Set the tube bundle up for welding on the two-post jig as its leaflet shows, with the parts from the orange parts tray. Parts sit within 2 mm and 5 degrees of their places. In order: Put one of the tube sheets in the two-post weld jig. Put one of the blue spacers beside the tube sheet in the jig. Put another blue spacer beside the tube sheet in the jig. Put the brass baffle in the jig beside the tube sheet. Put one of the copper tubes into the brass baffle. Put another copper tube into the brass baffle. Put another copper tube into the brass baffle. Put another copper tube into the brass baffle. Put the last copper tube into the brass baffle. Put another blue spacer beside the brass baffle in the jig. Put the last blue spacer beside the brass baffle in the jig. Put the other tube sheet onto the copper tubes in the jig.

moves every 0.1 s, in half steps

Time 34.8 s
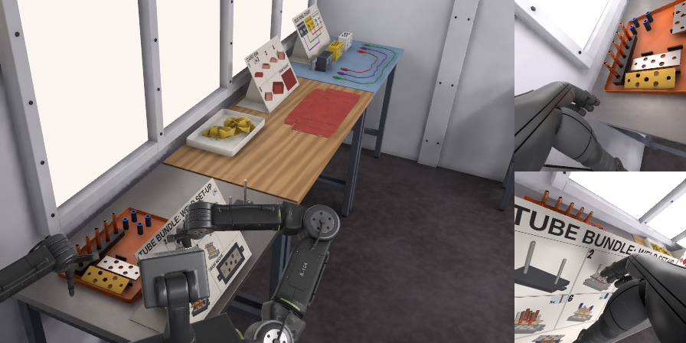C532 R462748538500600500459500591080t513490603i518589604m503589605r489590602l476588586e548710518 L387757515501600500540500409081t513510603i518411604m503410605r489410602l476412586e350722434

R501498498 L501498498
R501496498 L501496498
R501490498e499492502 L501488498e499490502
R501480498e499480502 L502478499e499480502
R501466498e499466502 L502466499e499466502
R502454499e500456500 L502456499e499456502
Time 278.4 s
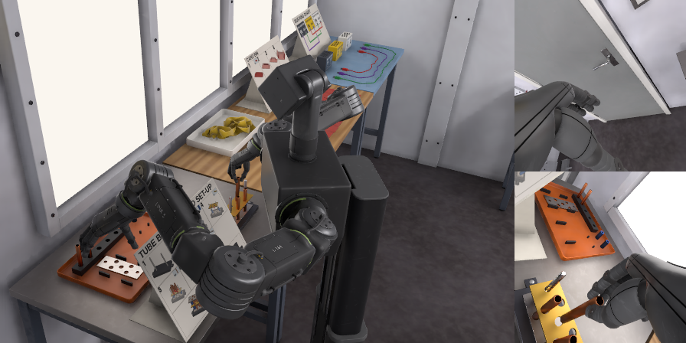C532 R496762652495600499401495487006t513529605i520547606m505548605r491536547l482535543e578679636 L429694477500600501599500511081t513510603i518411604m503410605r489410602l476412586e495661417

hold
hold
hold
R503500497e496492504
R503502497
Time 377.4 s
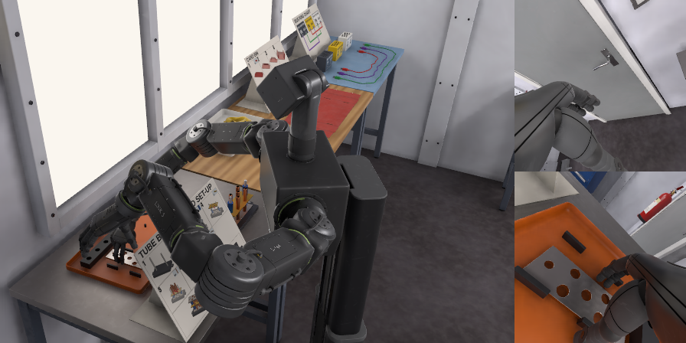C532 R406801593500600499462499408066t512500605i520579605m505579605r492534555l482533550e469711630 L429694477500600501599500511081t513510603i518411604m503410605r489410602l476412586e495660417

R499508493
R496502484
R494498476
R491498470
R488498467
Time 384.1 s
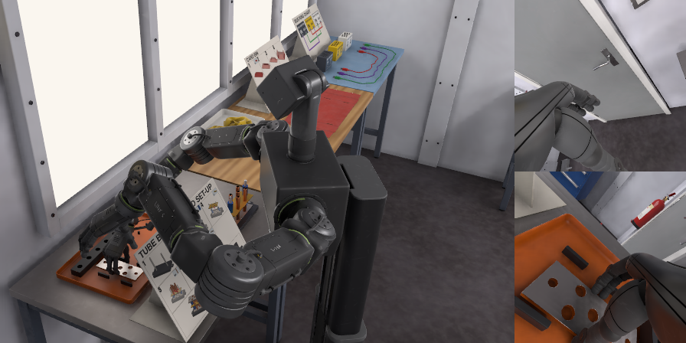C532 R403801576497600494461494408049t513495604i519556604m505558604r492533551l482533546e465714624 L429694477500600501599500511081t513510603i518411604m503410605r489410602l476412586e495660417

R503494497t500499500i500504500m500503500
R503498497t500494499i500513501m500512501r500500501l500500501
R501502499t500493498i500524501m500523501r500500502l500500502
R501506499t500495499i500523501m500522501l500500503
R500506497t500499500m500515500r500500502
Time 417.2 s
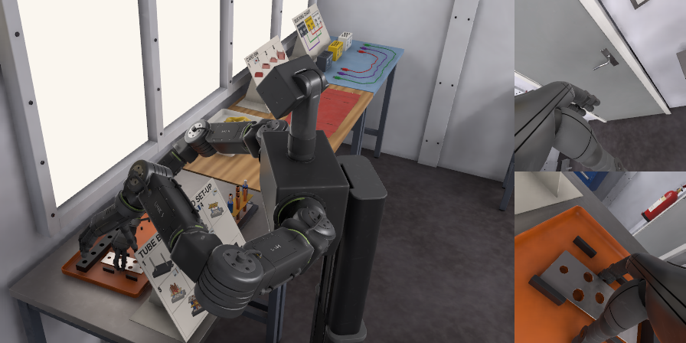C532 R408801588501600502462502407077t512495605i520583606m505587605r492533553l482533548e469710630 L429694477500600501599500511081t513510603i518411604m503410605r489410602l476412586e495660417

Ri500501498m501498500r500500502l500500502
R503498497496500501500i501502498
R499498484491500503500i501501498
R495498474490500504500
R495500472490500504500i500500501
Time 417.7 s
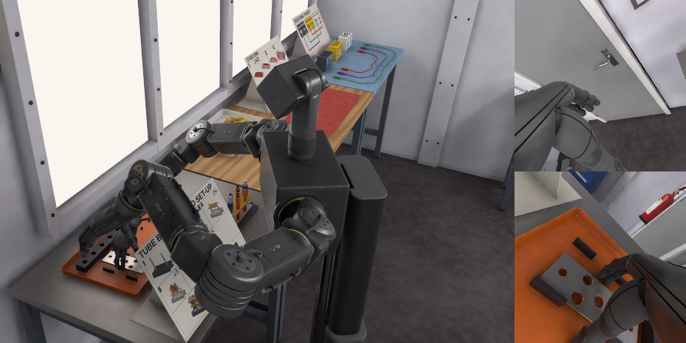C532 R409801587500600499462499407077t513495605i520585604m506585605r492533555l482533550e469712630 L429694477500600500599500511081t513510603i518411604m503410605r489410602l476412586e495660417

R494500476493500504500i500499501
R495504480494500503500
R496504484
R497502489
R499502490
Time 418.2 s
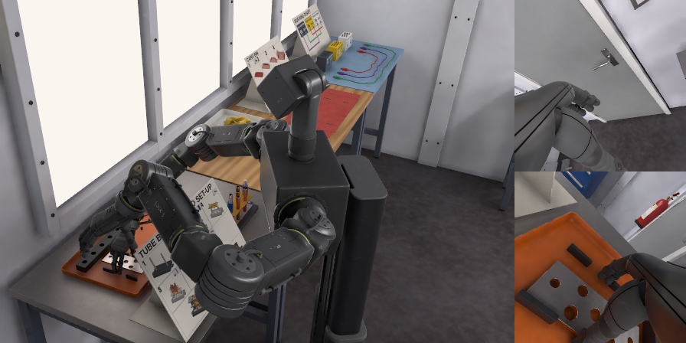C532 R407802583498600495462495407079t513492604i520584605m506585605r492533555l482533550e469714628 L429694477500600501599500511081t513510603i518411604m503410605r489410602l476412586e495660417

R497500491
R499502493
Rt500505501
hold
Rt500507501
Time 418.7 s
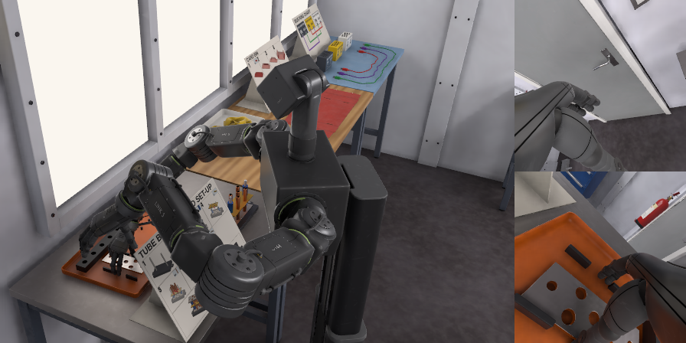C532 R407802582498600496462495408080t513491603i520584605m506585605r492533555l482533550e468714627 L429694477500600501599500511081t513510603i518411604m503410605r489410602l476412586e495660417

Rt500508501
hold
Rt500509502
hold
Rt500509502
Rt500506501i500495500m500495500
Rt500504501i500489500m500489500
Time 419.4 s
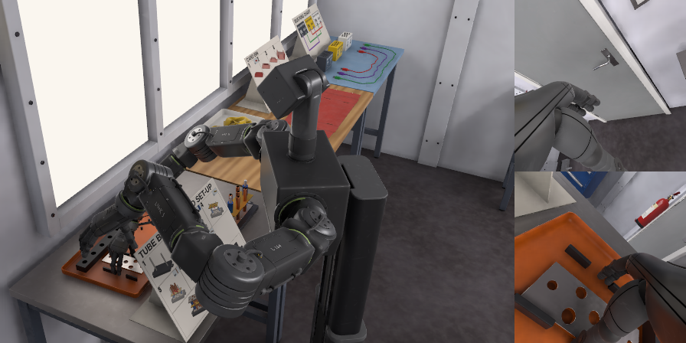C532 R407802582498600496462496408077t513492604i520581605m506582605r492533555l482533550e468714627 L429694477500600501599500511081t513510603i518411604m503410605r489410602l476412586e495660417

Ri500487500m500488500
Rt500504501i500488500m500488500
Rt500504501i500487500m500488500
Ri500488500m500488500
Ri500488500m500488500
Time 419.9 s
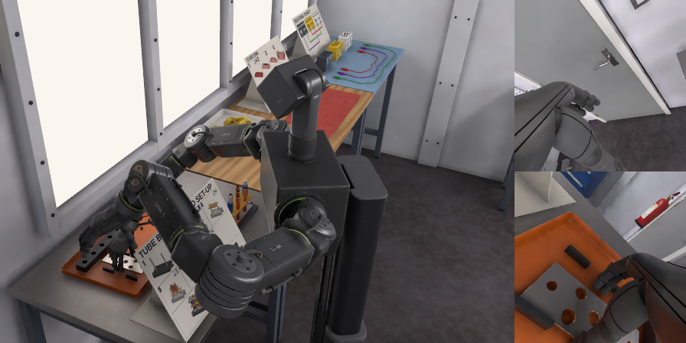C532 R406802582498600496462495408058t513491603i520561605m506563605r492533555l482533550e468714627 L429694477500600501599500511081t513510603i518411604m503410605r489410602l476412586e495660417

Ri500488500m500488500
Rt500506501i500499500m500496500
Rt500510502i499501499m500502499l501500499
Rt500515503i499499499m499502499r500500498l501500498
Rt500517503i499497499m499499499
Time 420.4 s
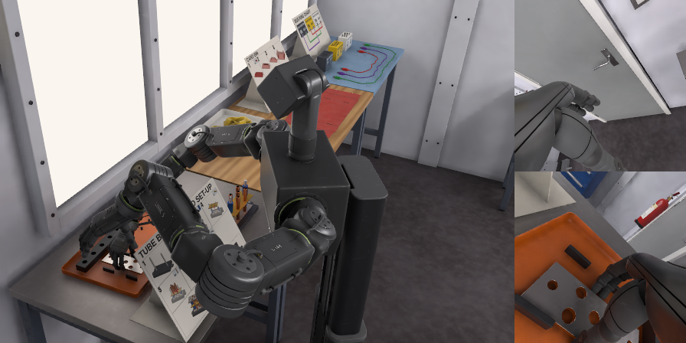C532 R407802582498600496462495408052t513493604i520557605m505558604r492533554l482533549e468714627 L429694477500600501599500511081t513510603i518411604m503410605r489410602l476412586e495660417

Rr500500497l500500498
Rt500516502i500496499m500497499l500500498
Rr500500498
Rr500500498l500500498
Rr500500498
Ri499496499r500500498l500501498
Rm500498500r500500498
R502502496503500500500l500501498
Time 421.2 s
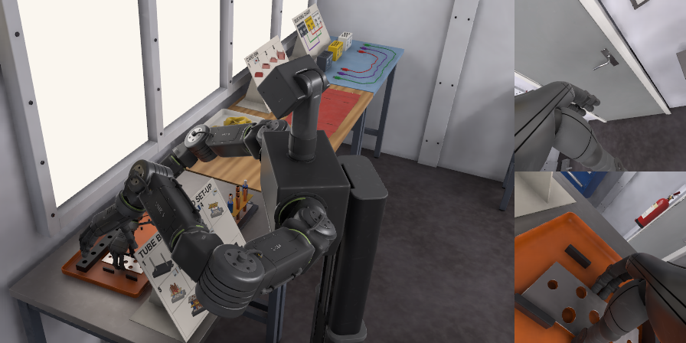C532 R407802582498600496462496408050t513494604i520557605m505557604r492533549l482534545e468714627 L429694477500600500599500511081t513510603i518411604m503410605r489410602l476412586e495660417

R500502494509500497500r500501498
R502500493514500495500m500498499
R502498493516500493500
R500498494517500492500
R502498496516500493500r499501499l500501499
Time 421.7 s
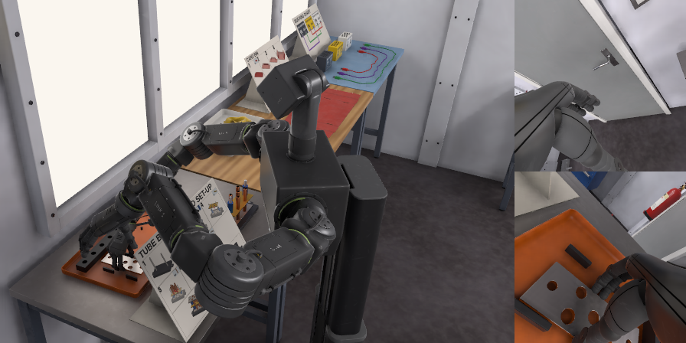C532 R406801582502600505462506408047t512497605i519557605m505557604r492534548l482534543e465710625 L429694477500600500599500511081t513510603i518411604m503410605r489410602l476412586e495660417

R502500496513498496500t501508501i500498500m500499500r499501500l500501500
Rt501507500l500500501
Rt501505500r500501501
R503500503501500499500t501507500i500497500m500499500
Rt500509500i500496499m500497499
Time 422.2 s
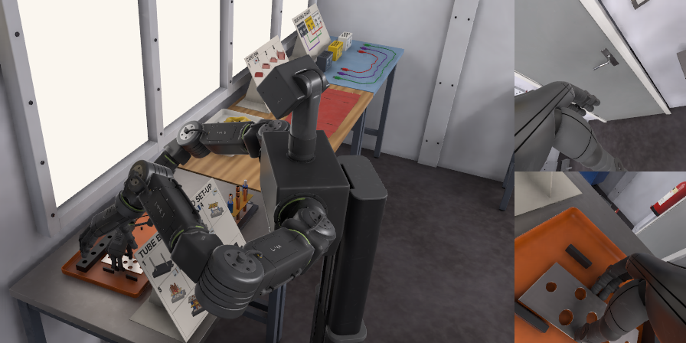C532 R406801581504599510463510408040t513503605i519556605m505556604r492535548l482535544e463708623 L429694476500600501599500511081t513510603i518411604m503410605r489410602l476412586e495660417

Rt500510500i500495499m500496499l500500499
Rt500509500i500493499m500495499r500501499
Ri499495499m500497500r500500499
R504498502t500504500i500502500m500504501r500500501l501500501
R504496502499500501500t500502499i500511500m500511501r500499504l501499503
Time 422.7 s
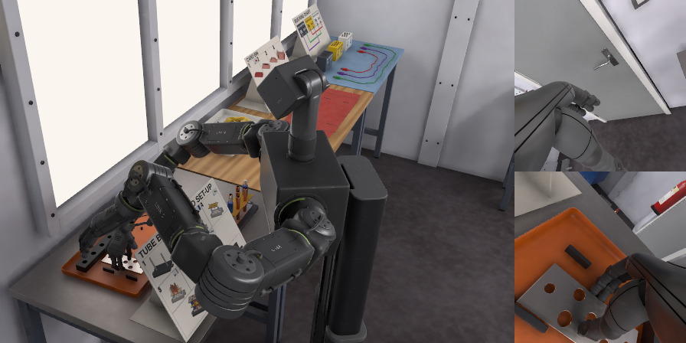C532 R406801581504599510463511408033t512510605i520555605m505556604r492536548l482534544e463708623 L429694476500600501599500511081t513510603i518411604m503410605r489410602l476412586e495660417

R504496502496500501500t500495499i501518500m500517501r500498507l501498506
R503496503494500503500t500487499i500523500m500522500l500499505
R504496502494500503500t500484500i500521500m500521500
R504496502493500504500m500515500r500500502l500500502
R504496502493500504500m500508500
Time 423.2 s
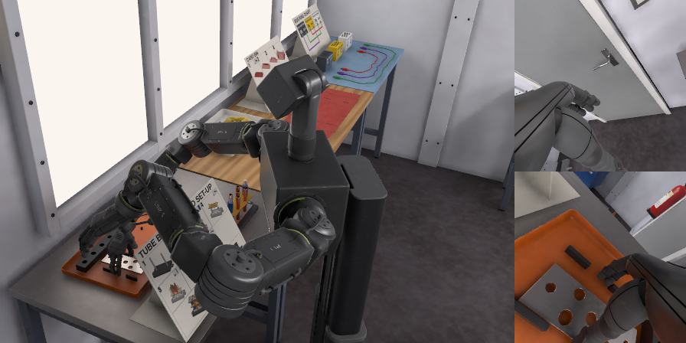C532 R406801582502600506463507408077t512494605i520584605m505584605r492534555l482533550e464708625 L429694477500600501599500511081t513510603i518411604m503410605r489410602l476412586e495660417

R506498503493502504500m500502500
R504498504491502503500
R505500509490500504500
R505500509490500504500
R505502509490500504500
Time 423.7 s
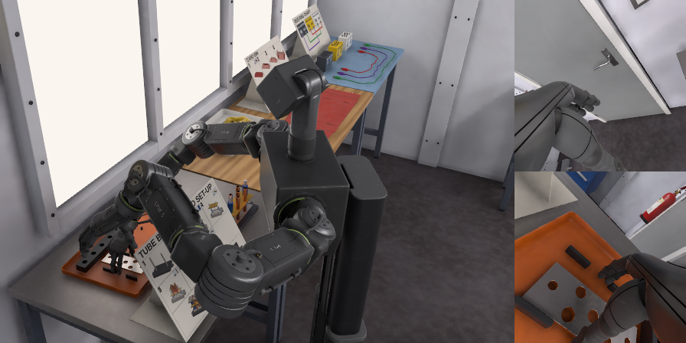C532 R407801583500600500462500407078t512494605i520584605m505585605r492534556l482533550e467710627 L429694477500600501599500511081t513510603i518411604m503410605r489410602l476412586e495660417

R506504506490500504500
R503504503
R504508502494500503500
R501508499
R502506496
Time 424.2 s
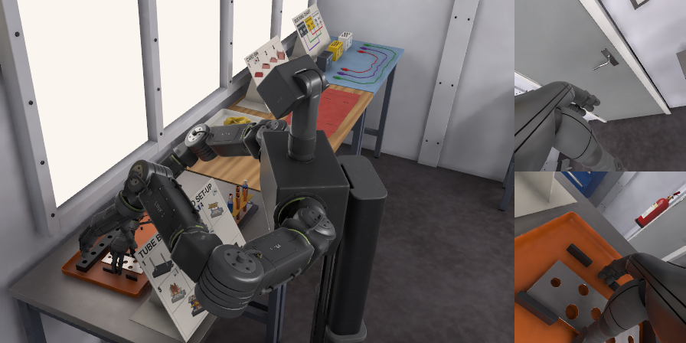C532 R407802583498600496462496408079t512493604i520584605m505585605r492534556l482533550e469713628 L429694477500600501599500511081t513510603i518411604m503410605r489410602l476412586e495660417

R500504494499500501500t501501500
R499504493
R499502493t501503500
Rt501505501
Rt501507501
R502502496t501508502
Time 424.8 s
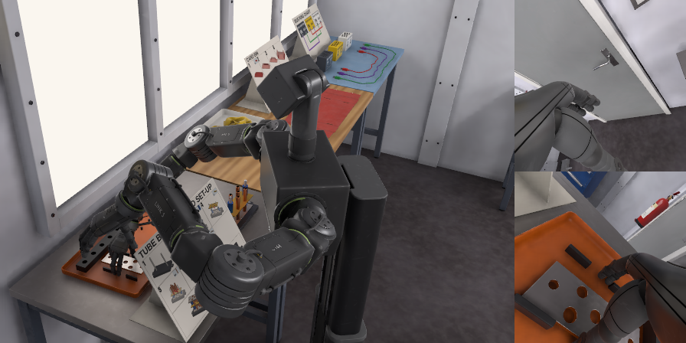C532 R407802582498600496462496408080t513491603i520584605m505585605r492534556l482533550e468714627 L429694477500600501599500511081t513510603i518411604m503410605r489410602l476412586e495660417

Rt501509502
hold
Rt501509502
R503500497t501510503
R503496500t501511503
Rt501511503
R503496500t501510502
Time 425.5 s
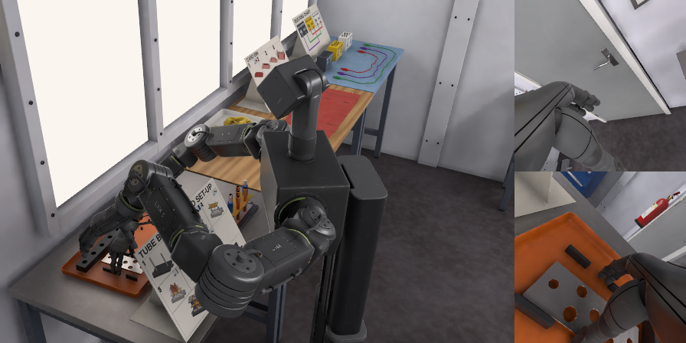C532 R407802582498600496462496408077t513495605i520584605m505585605r492534556l482533550e468713628 L429694477500600501599500511081t513510603i518411604m503410605r489410602l476412586e495660417

hold
R503498497t500507501
R503502497
R503506497t500504500
R502506496t500503500
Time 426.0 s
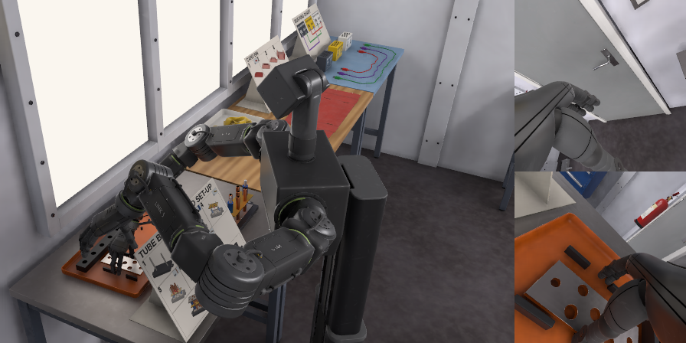C532 R407801582498600496462495408075t513497605i520584605m505585605r492534556l482533550e468713628 L429694477500600501599500511081t513510603i518411604m503410605r489410602l476412586e495660417

R500506494
Rt500503501
hold
Rt500504501
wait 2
Rt500501500i500495500m500496500
Rt500499500i500489500m500490500
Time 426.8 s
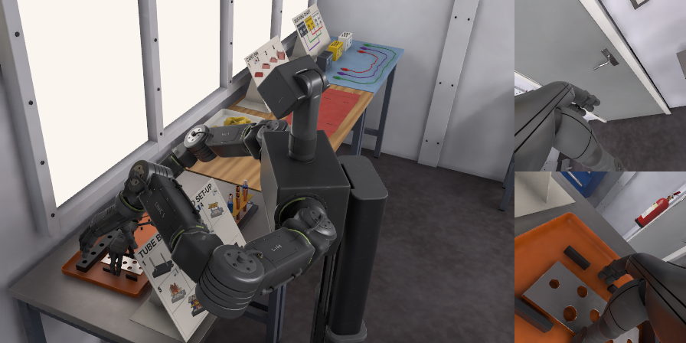C532 R406802582498600496462496408076t513495605i520583605m505584605r492534556l482533550e468713627 L429694477500600501599500511081t513510603i518411604m503410605r489410602l476412586e495660417

Ri500488500m500488500
Ri500488500m500488500
Ri500488500m500488500
Ri500488500m500488500
Ri500488500m500488500
